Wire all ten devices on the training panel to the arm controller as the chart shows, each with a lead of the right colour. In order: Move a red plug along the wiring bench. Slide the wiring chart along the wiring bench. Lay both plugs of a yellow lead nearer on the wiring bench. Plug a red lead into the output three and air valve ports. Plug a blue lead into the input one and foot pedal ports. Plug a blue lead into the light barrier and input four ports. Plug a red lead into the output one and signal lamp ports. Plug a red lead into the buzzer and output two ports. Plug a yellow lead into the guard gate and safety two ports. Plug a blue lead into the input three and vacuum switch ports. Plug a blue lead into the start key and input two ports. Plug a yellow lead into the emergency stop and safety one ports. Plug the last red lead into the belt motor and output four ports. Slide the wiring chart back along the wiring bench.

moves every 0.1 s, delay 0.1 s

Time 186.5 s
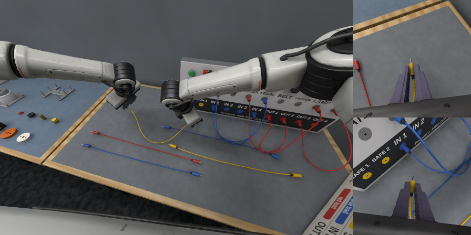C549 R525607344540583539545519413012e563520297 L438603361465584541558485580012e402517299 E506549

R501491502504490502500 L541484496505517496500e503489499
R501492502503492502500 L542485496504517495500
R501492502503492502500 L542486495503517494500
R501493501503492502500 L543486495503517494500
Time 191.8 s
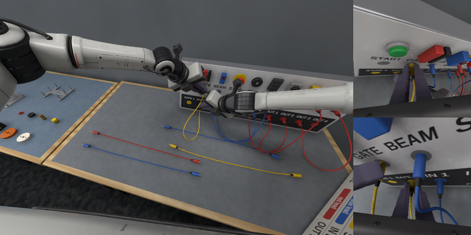C549 R531610366468570564580556479011e605526284 L531586367560569540579443479012e425520308 E506550

hold
R500501500
hold
R500500498 L498499499
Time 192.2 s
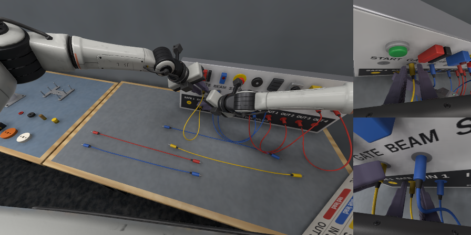C549 R531610367468569565580556479023e605526284 L531586367560569540579443479024e425520308 E506550

R502495493 L489491489501498501500
R504490487 L480484478501495502500
R504486480499501499500 L475486470500490504500
R505484476499502497500 L475492467500485506500
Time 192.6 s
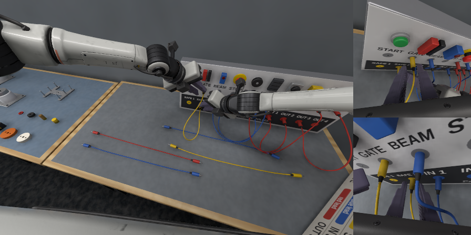C549 R532607363468569565580556479023e607525282 L525581360557570544581445483024e420516306 E506550

R505484475498502495500 L476495469500482507500
R506484474498503494500 L477497473500482508500
R505485474498504493500e501480495 L477500478500482508500
R505485474498504493500e499480496 L477502483499482508500
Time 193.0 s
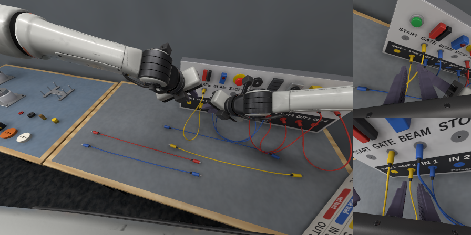C549 R534600352476573564583550474023e611519278 L514579348537574556588453504024e418508304 E506550

R505484474497504493500e496480497 L478504490499481507500
R505483475497504493500e495480497 L479506494498482507500
R504482477497504493500e493479498 L480507497497482507500
R504480479497505493500e492478498 L480507499497482507500
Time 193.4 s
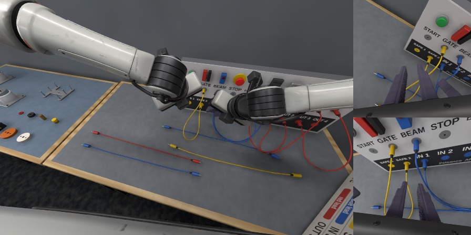C549 R536592340488577563586540468023e610511276 L505581344513578561588462530024e425503304 E506550

R509480482497505493500e492478496 L481508500497482507500
R517482486496505492500 L481507500496482507500
R525486488496505492500 L483507499496482506500
R529490489496505493500 L484507499496482506500
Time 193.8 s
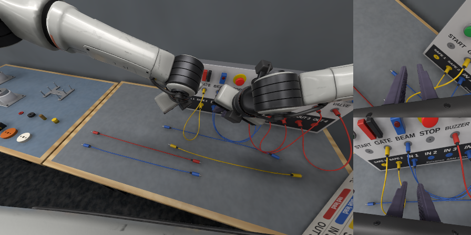C549 R542584333501580559587529460023e608502273 L497584344488581557579473555024e433503305 E506549

R531493490496504493500 L485509500496483506500
R531494490496504493500 L486512500495483505500
R531494490496505493500 L488517500495482505500
R531494490496505493500e508494486 L491521500495482505500
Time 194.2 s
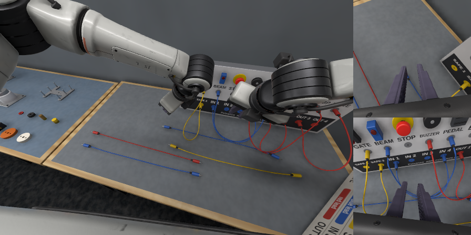C549 R555581328513583554586517453023e612499267 L490589343468583545563483575024e441506306 E506550

R532495490496504493500e507494486 L495528500495483504500
R531495490497504493500 L498533500495483503500
R527495491497504494500 L500537500494483503500
R522496492497503495500e507504492 L500537501494484503500
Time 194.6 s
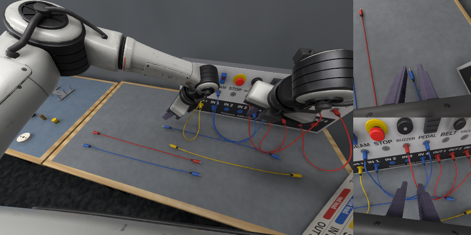C549 R569579324524584549584506447023e616497261 L488602343453584527541494591024e451516308 E506549

R517497495498503496500e507508496 L500529501496487502500
R511499497499502497500e505508499 L500520500498491501500
R506499499 L500510500499495500500
L500503500500499500500
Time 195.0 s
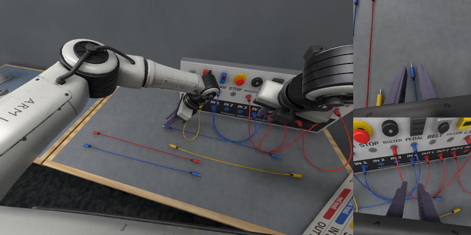C549 R575577322530584546583501444023e619499258 L488613343446583513525501597024e460528308 E506549

hold
hold
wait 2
L500500501
L500500502
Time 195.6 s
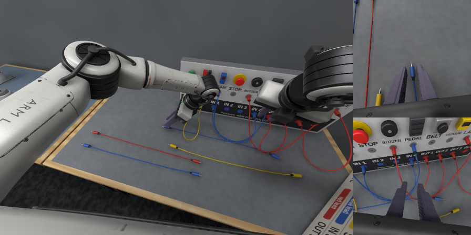C549 R576577322530583546583501444023e619500258 L488613343446583513525500597024e460529308 E506550

hold
hold
hold
L500509498
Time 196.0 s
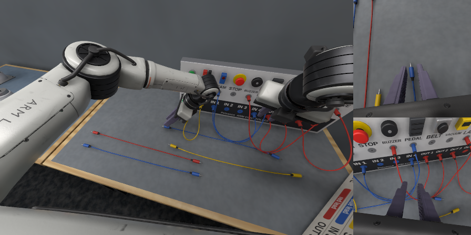C549 R576577322530583546583501444023e619500258 L488613344446583513525500597024e460529308 E506550

L499518496500499499500
L499520497
L499517500
L500510500
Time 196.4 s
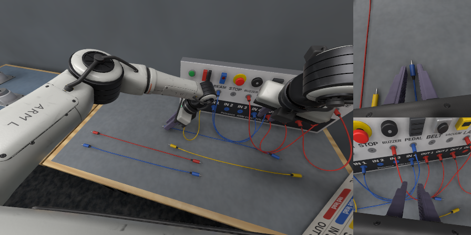C549 R576577322530583546583501444023e619500258 L488621343447584513524500597024e461534308 E506550

hold
hold
L501501500500500500476
hold
hold
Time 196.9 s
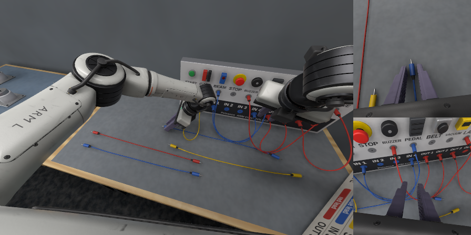C549 R576577322530583546583501444023e619500258 L488622343447584513524500597023e461534308 E506550

R500500500
hold
hold
hold
hold
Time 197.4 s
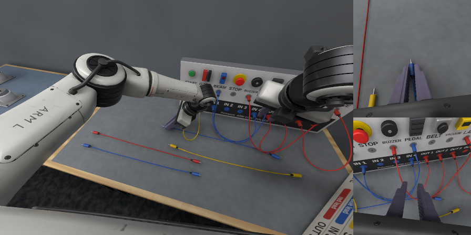C549 R576577322530583546583501444023e619500258 L488622343447584513524500597012e461534307 E506549

hold
hold
L495490496
L490481494
L483480496
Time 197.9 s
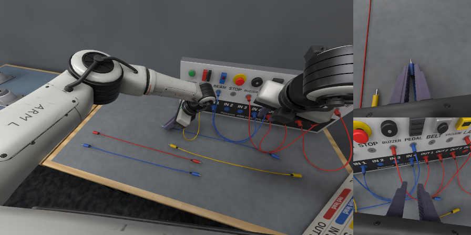C549 R576577322530583546583501444023e619500258 L487619342447584513524500597012e460533308 E506550

L478487497
L474493498
L473496499
L473498500
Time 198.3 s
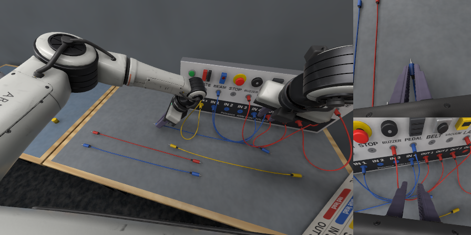C549 R576577322530583546583501444023e619500258 L477614341447584513524500597012e450526310 E506550

L476498500
L486499499
hold
hold
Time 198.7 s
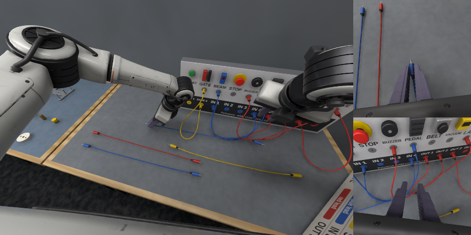C549 R576577322530583546583501444023e619500258 L469613340447584513524500597012e441524310 E506550

hold
hold
R502502498498504501496 L507500495
R505505496497508503500 L515501490
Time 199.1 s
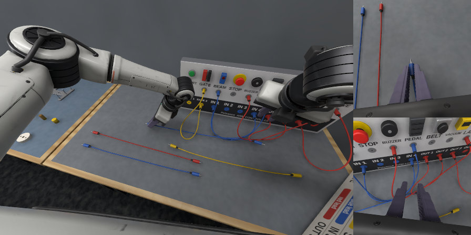C549 R576577322531584545582501443023e619500258 L470613340447584513524500597012e441524310 E506550

R508507494496512506500 L518502488
R510508493495515507500 L518502488
R510508492495516507500 L518502489
R511508492495515507500 L518503489
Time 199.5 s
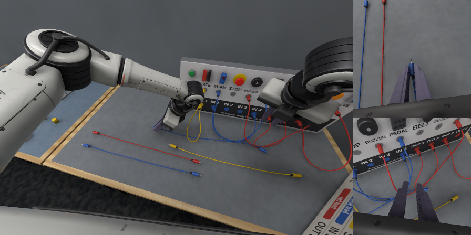C549 R579580319531589534570503428019e620501258 L477614335447584513524500597012e447525310 E506549

R511508492495515507500 L518503489
R511509492495516507500 L519503489
R510509493495516507500 L518504489
R511508492495516507500 L516504490
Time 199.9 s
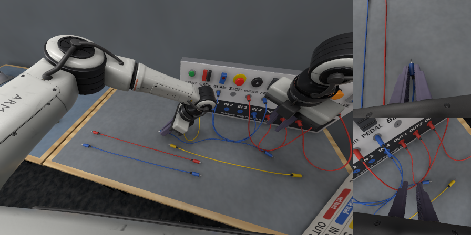C549 R584584315527594520550503414019e623505256 L485615330447584513524500597012e454527309 E506549

R511508492496515507500 L510502494
R511509492497515508500e508506489
R510509492498516508500e509509488
R510508493498516508500e510514488
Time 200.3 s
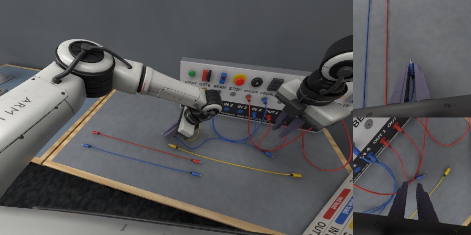C549 R589588312519598509528503404019e626508253 L489616328447584513524500597012e458528308 E506550

R511509492498515508500e512519485
R512509492499515508500 Le501495499
R511508492500516508500
R510508493500516509500
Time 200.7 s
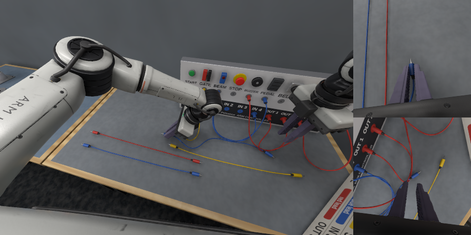C549 R593591309508600503505503400019e630515246 L489616328447584513524500597012e458527308 E506550

R511509493500516509500
R511510493500515508500
R510511493500515508500
R510512493501516509500
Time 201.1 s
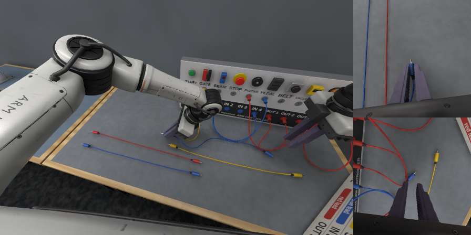C549 R598595305496600503481502402019e634521238 L489616328447584513524500597012e458527308 E506550

R509515494501516509500
R507519495501515508500
R503522497502512506500
R501521499502510504500
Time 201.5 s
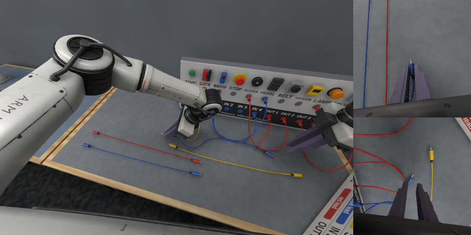C549 R602603303484598507458500409019e636527229 L489616328447584513524500597012e458527308 E506549

R501513500501506502500
hold
hold
hold
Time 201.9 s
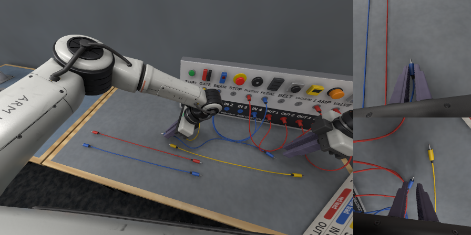C549 R602607303482598509452500412019e637529226 L489616328447584513524500597012e458527308 E506550

hold
hold
hold
hold
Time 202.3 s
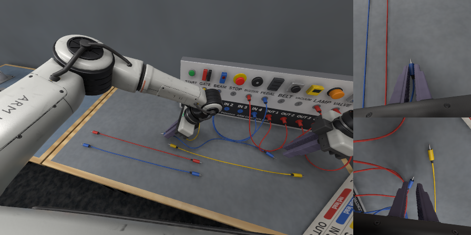C549 R602607303482598509452500412019e637529226 L489616328447584513524500597012e458527308 E506550

hold
hold
hold
hold
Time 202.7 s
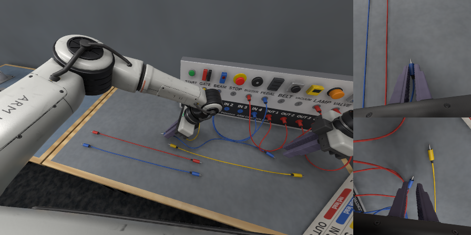C549 R602607303482598510452500412019e637529226 L489616328447584513524500597012e458527308 E506550

hold
hold
hold
hold
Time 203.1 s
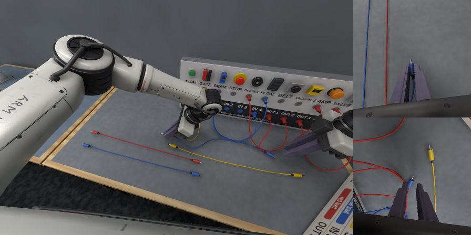C549 R602607303482598510452500412019e637529226 L489616328447584513524500597012e458527308 E506550

hold
hold
hold
hold
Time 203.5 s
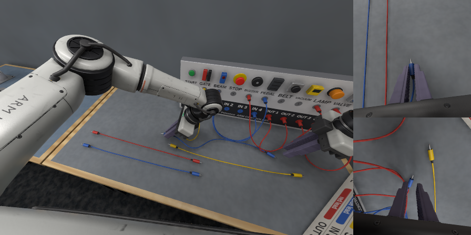C549 R602607303482598509452500412019e637529226 L489616328447584513524500597012e458527308 E506550

hold
hold
hold
hold
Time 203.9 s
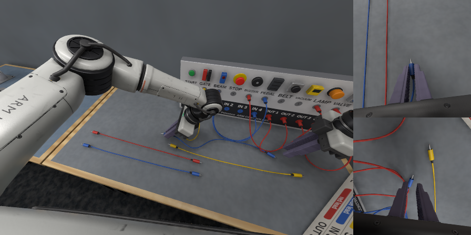C549 R602607303482598509452500412019e637529226 L489616328447584513524500597012e458527308 E506550

hold
hold
hold
hold
